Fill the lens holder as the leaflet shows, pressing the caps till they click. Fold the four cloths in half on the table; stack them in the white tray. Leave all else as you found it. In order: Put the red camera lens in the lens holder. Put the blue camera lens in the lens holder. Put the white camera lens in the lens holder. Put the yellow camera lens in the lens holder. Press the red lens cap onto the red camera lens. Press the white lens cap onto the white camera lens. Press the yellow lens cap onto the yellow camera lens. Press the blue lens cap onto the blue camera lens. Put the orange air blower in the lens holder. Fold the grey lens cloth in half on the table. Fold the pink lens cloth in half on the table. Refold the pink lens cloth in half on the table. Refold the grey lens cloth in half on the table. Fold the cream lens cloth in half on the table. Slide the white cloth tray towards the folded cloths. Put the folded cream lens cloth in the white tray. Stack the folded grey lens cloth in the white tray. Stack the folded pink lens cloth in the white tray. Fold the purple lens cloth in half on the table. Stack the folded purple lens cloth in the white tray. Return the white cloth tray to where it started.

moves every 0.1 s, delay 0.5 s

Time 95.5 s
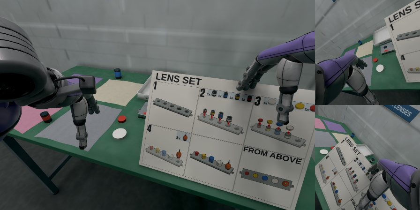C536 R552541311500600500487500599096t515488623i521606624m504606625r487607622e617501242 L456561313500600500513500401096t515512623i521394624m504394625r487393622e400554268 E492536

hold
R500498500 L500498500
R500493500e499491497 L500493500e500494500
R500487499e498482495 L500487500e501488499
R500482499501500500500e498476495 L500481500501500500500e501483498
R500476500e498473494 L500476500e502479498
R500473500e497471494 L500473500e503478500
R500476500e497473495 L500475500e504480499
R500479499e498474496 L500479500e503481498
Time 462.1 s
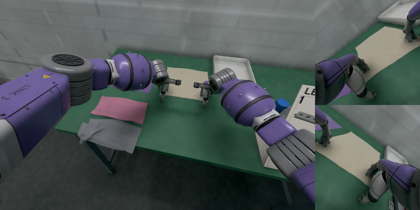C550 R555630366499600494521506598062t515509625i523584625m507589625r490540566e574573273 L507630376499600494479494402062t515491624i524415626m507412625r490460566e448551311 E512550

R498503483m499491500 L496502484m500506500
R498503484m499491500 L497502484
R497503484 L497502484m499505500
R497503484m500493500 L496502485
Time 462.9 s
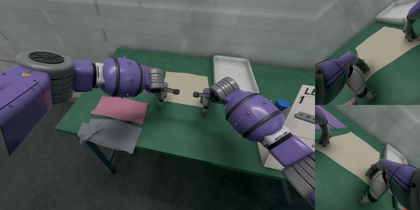C550 R553630354499600495521505598060t515509625i523584625m506584625r490540566e581578264 L504630364499600494479494402060t515491624i524416626m506416625r490460566e438549311 E512550

R498504483m500495500 L497501485
R497504483 L497501485i499502499m501501500e495497500
R497504483m500496501 L497501484
R497504483 L498501485i500501500
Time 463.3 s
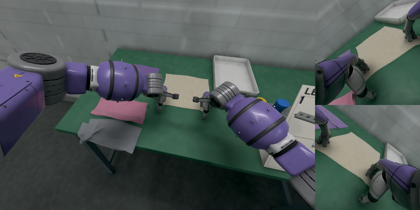C550 R552630348499600495521505598060t515509625i523584625m506583625r490540566e584579260 L503630358499600494479494402060t515491624i524415626m506417625r490460566e434549310 E512550

R497504483 L498501485m500501500
R496505483 L497501485i501499501m500501500
R496505483m499494499 L497501486m500501500
R496505482 L497501486m500501500
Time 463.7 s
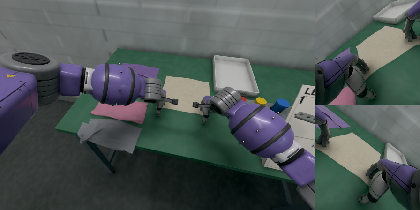C550 R550630342499600495521505598060t515509625i523584625m506584625r490540566e586581256 L501630352499600494479494402059t515491624i523417625m506417625r490460566e431549309 E512550

R496504483m500493499 L496501485i500501500
R496504483 L496501485
R497504484 L496501486m499500500
R497504483 L496501486
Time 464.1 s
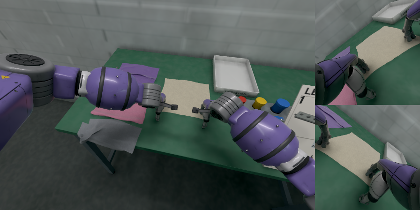C550 R549630337499600495521505598061t515509625i523584625m506586626r490540566e588582252 L500630346499600494479494402060t515491624i524415626m507416625r490460566e428549308 E512550

R497503484 L496501487e496498499
R498503489 L498501492i499502499
Lm500501500
L500501499
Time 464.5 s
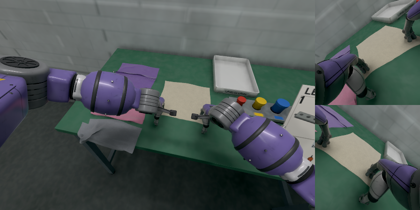C550 R548630331499600495521505598060t515509625i523584625m506584625r490540566e589583249 L499630340499600494479494402060t515491624i524415626m507416625r490460566e425550307 E512550

Li500499500
Rm499497500
hold
Lm501502500
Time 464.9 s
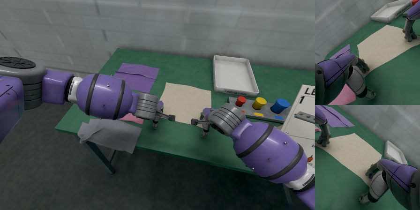C550 R547630327499600494521506598059t515509625i524584625m506583625r490540566e590584247 L498630337499600494479494402060t515491624i523417625m506415625r490460566e424550307 E512550

Rm500497500
L500500500
R500498499m500498500 L500496502
R501494501i501500500 L501491505m500502501
R501493505m500500501e502495506 L503492511m500500501
R502497508m500502500 L504497515m500499500
R502499509m500503500 L504499517
R502499507i499500500 L504499516
R501502504 L503502510
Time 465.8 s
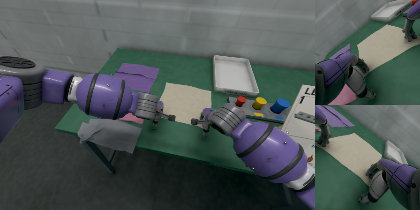C550 R547629327499600494521507598059t515509625i523584625m506582625r490540566e590583247 L498629337499600493479493402059t515491624i523416625m507416625r490460566e424549307 E512550

R501506502 L501506503
R501508500 L500509500
R500507499 L499508499
R499504495 L498505494
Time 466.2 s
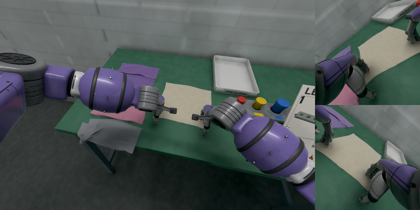C550 R548628330499600493521507598060t515509625i524584625m506584625r490540566e590582250 L499627343499600493479493402060t515491624i523416625m507416625r490460566e426548308 E512550

R498504490 L497503489
R498504488 L497503487m499502500e497499499
R498504487m500496500 L497502486
R498504486m500493500 L497502485m499505500
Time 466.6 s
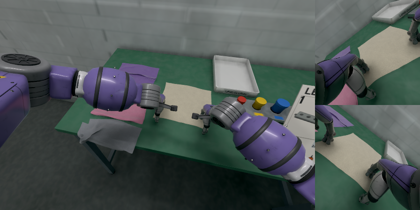C550 R548630331499600493521507598060t515509625i523584625m506584625r490540566e590582249 L500629345499600493479493402060t515491624i523416625m507416625r490460566e428549308 E512550

R497504485m500492500 L497502486m500505500
R497504485m500491500 L497502486m500506500
R497503486m500491500 L497502486
R498503486m500491500 L497502486m500506500
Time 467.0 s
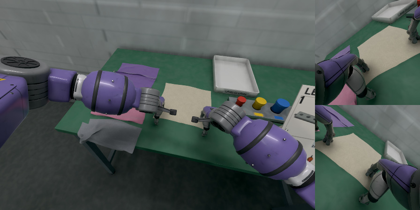C550 R548630328499600495521505598063t515509625i523584625m506589625r490540566e591583247 L499630342499600494479494402062t515491624i523416625m507412625r490460566e426549308 E512550

R497503487 L497502486
R497503487m500494500 L497502486
R497503487m500494500 L497501486
R497503487i501500500 L497501485
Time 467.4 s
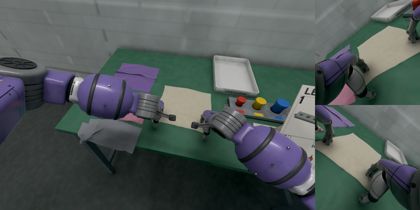C550 R546630323499600495521505598062t515509625i523584625m506587625r490540566e592584244 L498630336499600494479494402061t515491624i523416625m506414625r490460566e424550307 E512550

R497503487 L496501486m500502500e498499500
R497504487m500496500e504499495 L497501487
R498504487 L497501488m500501500
R497504486m499497500 L497501488
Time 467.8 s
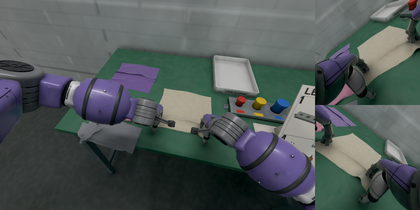C550 R545630318499600495521506598060t515509625i523584625m507583625r490540566e593584241 L497630331499600494479494402059t515491624i523416625m506417625r490460566e422551305 E512550

R497504485 L497501487
R497504485 L497501487m500501500
R497504486i500499500 L497501487m500501500
R497503487 L497502487
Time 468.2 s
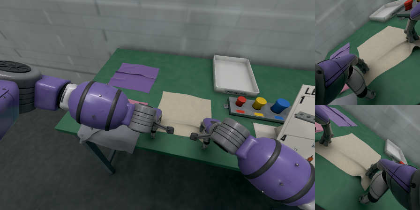C550 R544630314499600495521505598060t515509625i524585625m507583625r490540566e594584239 L496630325499600494479494402059t515491624i523416625m506418625r490460566e421551305 E512550

R497503487 L497502487m500501500
R498503487 L497502486
R497503486 L497502486
R497503485 L497502486
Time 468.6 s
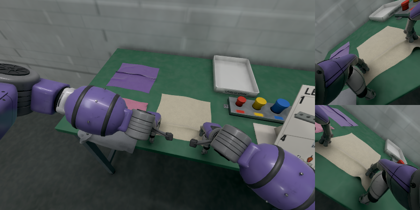C550 R543630309499600495521505598060t515509625i524585625m506585625r490540566e595585236 L495630320499600494479494402060t515491624i523416625m506416625r490460566e419552304 E512550

R498503486 L497501487
R498503487 L497501487m499504500e500500500
R498504487 L498501488
R498503486 L498501487m499504500
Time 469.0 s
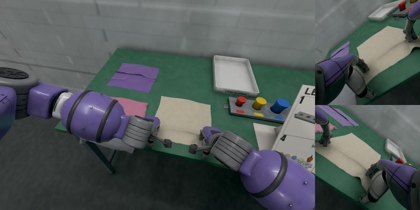C550 R542630305499600495521505598060t515509625i524584625m506585625r490540566e595585233 L494630315499600494479494402061t515491624i523416625m507414625r490460566e418554303 E512550

R498503486 L497501488m500504501
Ri500501500 L498501492
R499503495
Rm500495500 L500502499
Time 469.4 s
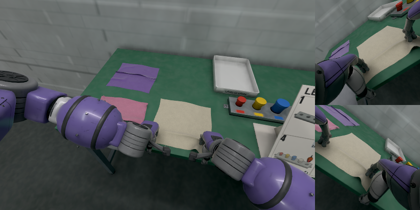C550 R541630300499600495521506598060t515509625i524584625m506585625r490540566e596585230 L493630310499600494479494402060t515491624i523416625m506415625r490460566e418555302 E512550

hold
Lm500504499
hold
hold
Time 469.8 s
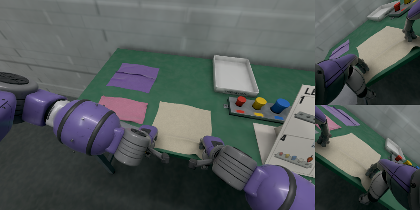C550 R541630297499600495521505598060t515509625i524584625m506585625r490540566e596585229 L492630306499600494479494402060t515491624i523416625m506415626r490460566e417556302 E512550

Lm501503500
Ri499500500
R500503497 L499501499m501502500
R500504493 L499501495
R499504490 L498502492
R498504488 L498501491
R498504488i501500500m500494500 L498501491m499502500
R498504488 L498501491
R498504488 L498501492
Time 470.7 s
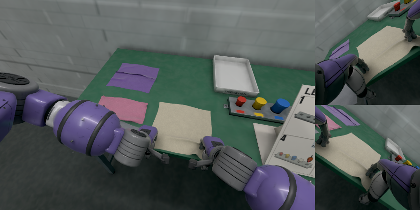C550 R541630296499600495521506598060t515509625i523585625m506585625r490540566e597585228 L491630306499600494479494402059t515491624i523416625m507417625r490460566e417556302 E512550

R498504488e503498497 L498501491
R498504489 L498501492
L499501495
hold
